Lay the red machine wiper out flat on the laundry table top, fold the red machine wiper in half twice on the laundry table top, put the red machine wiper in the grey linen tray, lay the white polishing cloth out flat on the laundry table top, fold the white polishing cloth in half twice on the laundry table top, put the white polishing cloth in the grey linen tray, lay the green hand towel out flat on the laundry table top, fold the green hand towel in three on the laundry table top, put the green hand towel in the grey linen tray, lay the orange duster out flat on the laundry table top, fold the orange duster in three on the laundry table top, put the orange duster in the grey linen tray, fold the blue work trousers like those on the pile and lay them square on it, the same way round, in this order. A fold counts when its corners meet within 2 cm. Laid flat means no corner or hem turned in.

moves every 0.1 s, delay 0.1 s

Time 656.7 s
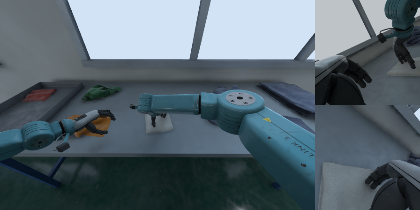C540 R501612351501600500549499587073t515503624i521591625m504591625e554547301 L442597330549583527464547420052t515487624i521420625m504420625e367549244 E500540

R500501493499480500500m501500501
R500501493499479501500
R500502493499479501500
R500502493499480500500
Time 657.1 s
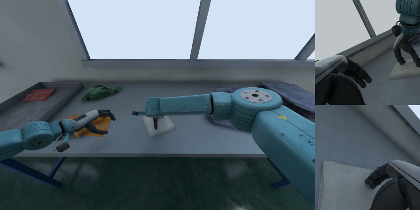C540 R501612348500600501525499597074t515503624i521591625m504592625e561546301 L442597330549583527464547420052t515487624i521420625m504420625e367549244 E500540

R499502492499480500500m500499500e518494499
R499502492499479501500m500498500
R500502493499479501500
R500501493499480500500
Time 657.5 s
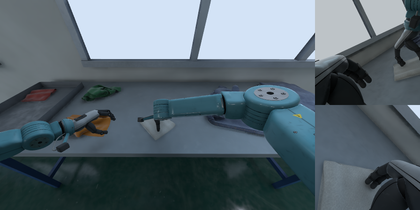C540 R501612345500600501493499600073t515503624i521591625m504591625e571544300 L442597330549583527464547420052t515487624i521420625m504420625e367549244 E500540

R500501493499480500500m500499501
R499501493499479500500
R500502493499480500500e514495497
R500502493499480500500
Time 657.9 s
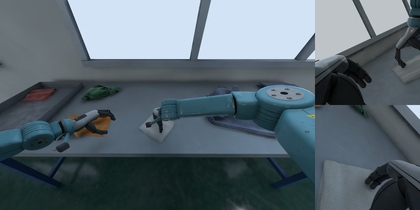C540 R501612343501600501468499595073t515502624i521591625m504591626e575543300 L442597330549583527464547420052t515487624i521420625m504420625e367549244 E500540

R500502493499480500500
R501502493499480500500
R500502492499480501500
R500502492499480500500
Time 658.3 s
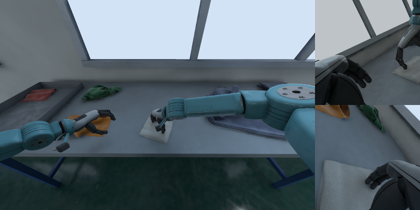C540 R501612340501600501443499582073t515503624i521591625m504590626e580542298 L442597330549583527464547420052t515487624i521420625m504420625e367549244 E500540

R500502492499479500500
R500502493498479500500e504492499
R500502493498480500500e502493500
R500502493499480500500e501497500
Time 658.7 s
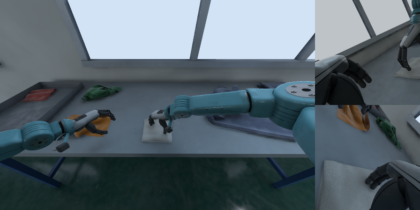C540 R500611337500600501419500559073t515502624i521591625m504590626e583538297 L442597329549583527464547420052t515487624i521420625m504420625e367548244 E500540

R500502492499480500500m500500499
R500502492499480499500
R500502493499480499500
R500501494499480500500
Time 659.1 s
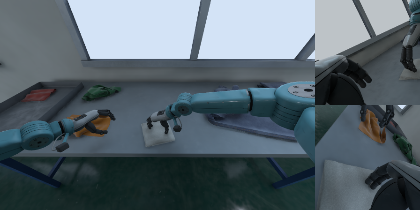C540 R500612334500600501407500537073t515502624i521591625m504590625e584540297 L442596329549583527464547420052t515487624i521420625m504420625e367548244 E500540

R500501493499480500500m501501501
R500501493499480500500
R499501493500480500500
R500501493500480500500
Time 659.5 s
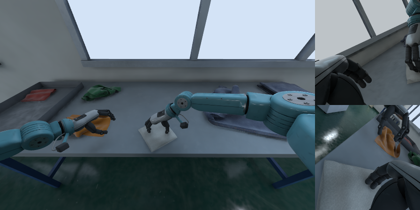C540 R500612331500600500400500505073t515503624i521591625m504591625e584547297 L442596329549583527464547420052t515487624i521420625m504420625e367548244 E500540

R500501493499480499500e490507502
R500501493499480499500e488505503
R500501493500480499500
R500502493500480499500
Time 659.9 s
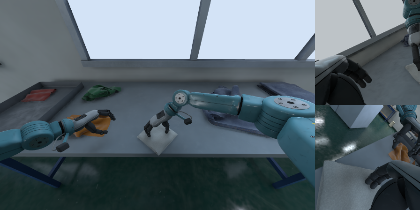C540 R500612329500600500402500480073t515503624i521591625m505591625e581549298 L442597330549583527464547420052t515487624i521420625m504420625e367548244 E500540

R500502493500480499500
R500501493499480499500
R500501494499480499500
R499501494500480499500m499500500
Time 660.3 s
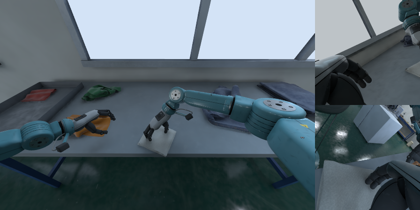C540 R500612326500600500412500452073t515503624i521591625m505591625e576552298 L442597330549583527464547420052t515487624i521420625m504420625e367549244 E500540

R499501494500480499500e482499503
R500501494500481499500e483498502
R500501496500488499500m500501501
R500501498
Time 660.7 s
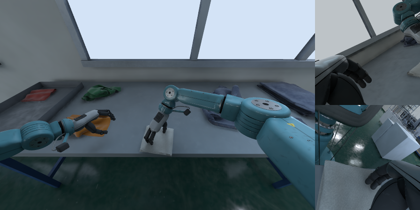C540 R500612324500600500428500430073t515503624i521591625m503590625e569552300 L442597330549583527464547420052t515487624i521420625m504420625e367549244 E500540

Rm501501501
hold
hold
R501502495500497500500
R501502489500495500500
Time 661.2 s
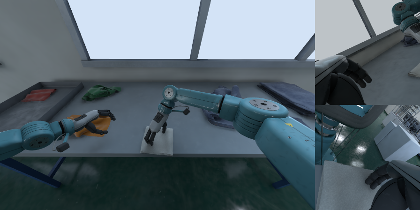C540 R500612323500600500431499428073t515503624i521591625m504591626e568553300 L442597330549583527464547420052t515487624i521420625m504420625e367549244 E500540

R501502487500494499500
R501502488500494499500
R500502492500495499500
R500501496m500501500
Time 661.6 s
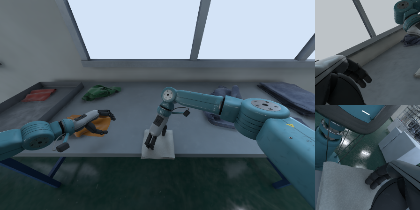C540 R500612319499600499436499423073t515503624i521591625m504590626e569553300 L442597330549583527464547420052t515487624i521420625m504420625e367549244 E500540

R500495499501503499500
R501489501501506499500
R501484501500507500500
R502484500499508500500e511489500 L501500500i500499500m500499500
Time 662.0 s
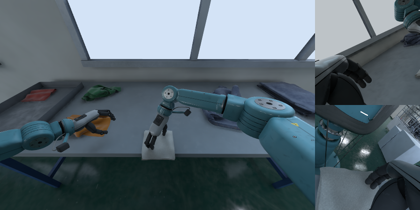C540 R500609318500600500433500426074t515503624i521591625m504591626e571552299 L442597330549583527464547420052t515487624i521420625m504420625e367549244 E500540

R504488500498512501500e516492498 L504501497501500499500
R506493500497516502500e522497495 L508502493503500499500t500501500i500498500m500498500
R507494499496518503500e525501494 L510502491504500499500
R507495498495519503500e525501493 L510502491503500498500t500502500i500498500
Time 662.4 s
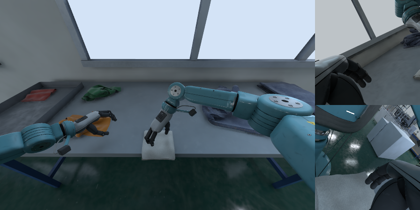C540 R502604318498600497420497440074t515503624i521591625m504591626e577549299 L444597328550582529464550421054t515487624i521419625m504419625e367551243 E500540

R507495499495518504500e525501492 L509501492503500498500m500499500
R508495499495518504500e524500491 L509500491504500498500t500502500m500499500
R508496499495518503500 L509501490504500498500m500499500
R507496500495518503500 L509502491504500498500t500502500i500499500m500498500
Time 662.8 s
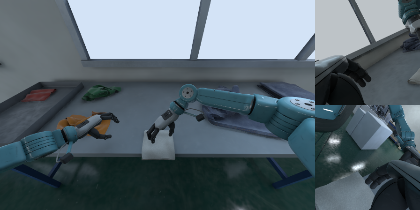C540 R505602317491599491406488467074t515503624i521591625m504591626e590549294 L449597324553578533466555424057t515489624i521417625m504417625e367559238 E500540

R507496500495518503500 L510502491504500498500
R507495500496518503500 L509502491504500499500i500498500m500498500
R508495499496518503500 L509501491504500499500
R508495499495518503500 L509501492504500498500t500502500i500498500
